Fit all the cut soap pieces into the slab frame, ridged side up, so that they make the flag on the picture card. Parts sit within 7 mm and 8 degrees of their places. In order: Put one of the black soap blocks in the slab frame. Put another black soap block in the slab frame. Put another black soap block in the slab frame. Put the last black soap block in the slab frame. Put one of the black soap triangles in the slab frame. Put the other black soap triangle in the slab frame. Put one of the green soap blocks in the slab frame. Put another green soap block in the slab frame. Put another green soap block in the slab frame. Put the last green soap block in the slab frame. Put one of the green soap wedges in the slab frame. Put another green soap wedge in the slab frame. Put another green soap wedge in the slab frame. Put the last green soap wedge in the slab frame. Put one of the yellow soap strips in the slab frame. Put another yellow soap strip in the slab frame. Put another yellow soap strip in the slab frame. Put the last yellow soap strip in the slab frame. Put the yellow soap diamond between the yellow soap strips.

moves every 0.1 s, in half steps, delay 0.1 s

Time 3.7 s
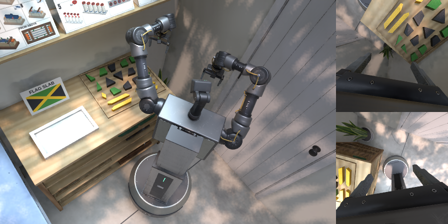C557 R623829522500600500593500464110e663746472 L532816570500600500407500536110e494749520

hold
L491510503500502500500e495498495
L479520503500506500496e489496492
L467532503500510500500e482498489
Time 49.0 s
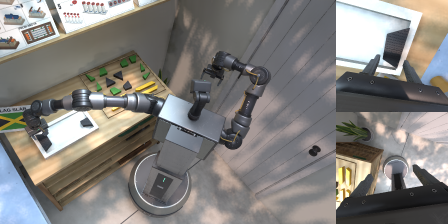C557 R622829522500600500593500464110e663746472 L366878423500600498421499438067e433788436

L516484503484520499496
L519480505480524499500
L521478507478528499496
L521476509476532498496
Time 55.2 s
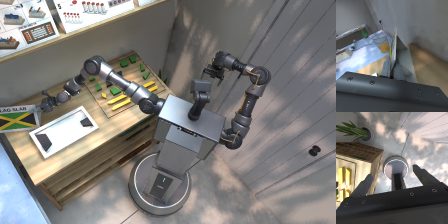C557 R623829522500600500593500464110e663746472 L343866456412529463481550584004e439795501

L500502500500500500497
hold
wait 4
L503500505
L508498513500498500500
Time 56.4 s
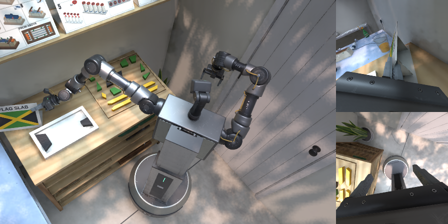C557 R623829522500600500593500464110e663746472 L346866460413529460479550584003e440793501

L527498545500492500500
L525498546500492500500
L525498546500492500500
L527500547500490500500
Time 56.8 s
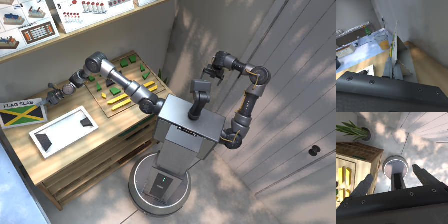C557 R623829522500600500593500464110e663746472 L351866469416530456474550583003e441791503

L529500545500492502500
L527500547500492502500
L527500547500492500500
L527498547500490500500
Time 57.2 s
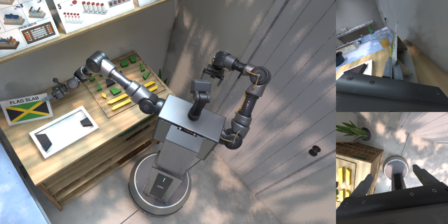C557 R623829522500600500593500464110e663746472 L357866479418529450469550581003e442791505

L527498545500492500500e507512517
L527498547500492502500
L527498547500492502500e512516526
L527498547500492500500e517516533
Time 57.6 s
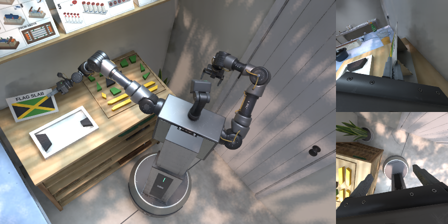C557 R623829522500600500593500464110e663746472 L363866490422530445463550578003e444795509

L527498547500492500500e524516540
L527498547500492500500e529518545
L527496547500490502500e535518550
L527498547500492502500e539518551
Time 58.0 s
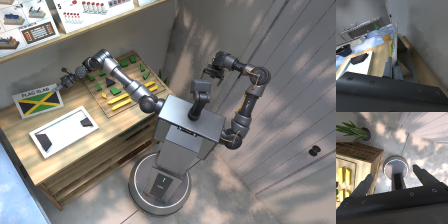C557 R622829522500600500593500464110e663746472 L368865498425530441459550576003e448797516

L526502541500494500500e537518546
L523502534500494500500e536518540
L516498525
L512500516500496502500
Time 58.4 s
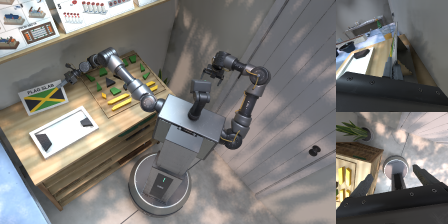C557 R623829522500600500593500464110e663746472 L373866507429530437455550574003e455801525

L507500509
hold
L500498500
hold
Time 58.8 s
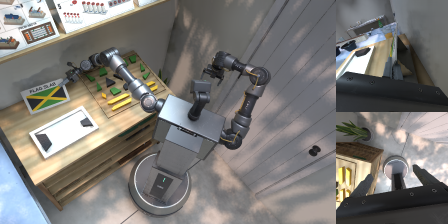C557 R622829522500600500593500464110e663746472 L375866509430529435453550573003e457802527

hold
hold
hold
L500496498
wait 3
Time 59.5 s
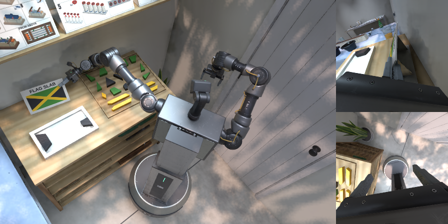C557 R623829522500600500593500464110e663746472 L375865509430529435454550573003e457802527

L500500500
L500502500500500500524
hold
hold
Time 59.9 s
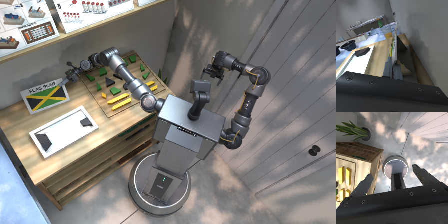C557 R623829522500600500593500464110e663746472 L375866509430530435454550573009e457802527

hold
L502500500
L507498505
L516494513
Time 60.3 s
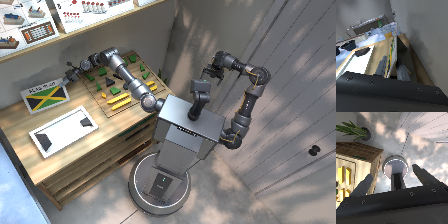C557 R623829522500600500593500464110e663746472 L375866509430529435453550573027e457802527

L525488522
L532486529e530486525
L537486534e541486533
L535486532
